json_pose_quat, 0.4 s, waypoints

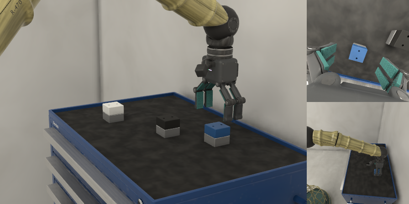R 848 -522 81, 0 -1 -100, 70 71 0, 112. Camera -326 -691 456, 92 27 -28, 28 -96 0
{"arm": {"position": [0.848, -0.522, 0.081], "rotation": [0.002, 0.381, 0.925, -0.002], "gripper": 0.112}}

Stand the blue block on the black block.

{"arm": {"position": [0.849, -0.521, 0.031], "rotation": [-0.002, 0.381, 0.925, -0.003], "gripper": 0.076}}
